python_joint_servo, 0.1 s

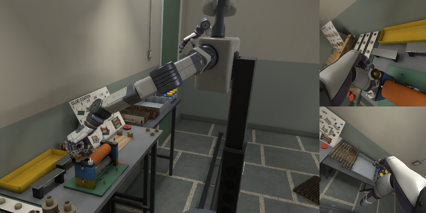R joints 2 70 52 131 87 -112 26, 340 -423 515, 0 0 -100, 100 0 0, 96, tips 15 -12 123, 21 106 124, 4 106 125, -13 107 122, -28 104 102. L joints 31 85 -61 89 43 -45 81, 458 635 161, 0 0 -100, -64 -77 0, 20, tips 15 -22 125, 15 -71 126, 6 -43 74, -10 -40 66, -21 -39 59. Torso joints 903. Base. Camera -241 1412 701, 37 -88 -30, -91 -40 4
right.servo_j([0.032, 1.216, 0.903, 2.282, 1.510, -1.951, 0.451])
right.gripper.move(0.096)
right.move_thumb(0.015, -0.012, 0.123)
right.move_index(0.021, 0.106, 0.124)
right.move_middle(0.004, 0.106, 0.125)
right.move_ring(-0.013, 0.107, 0.122)
right.move_little(-0.028, 0.104, 0.102)
left.servo_j([0.540, 1.481, -1.065, 1.545, 0.744, -0.784, 1.409])
left.gripper.move(0.020)
left.move_thumb(0.015, -0.022, 0.125)
left.move_index(0.015, -0.071, 0.126)
left.move_middle(0.006, -0.043, 0.074)
left.move_ring(-0.010, -0.040, 0.066)
left.move_little(-0.021, -0.039, 0.059)
torso.move(0.903)
base.move(0.000, 0.000, 0.000)

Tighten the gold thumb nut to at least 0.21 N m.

left.servo_j([0.542, 1.476, -1.061, 1.546, 0.738, -0.807, 1.433])
left.move_middle(0.006, -0.044, 0.074)
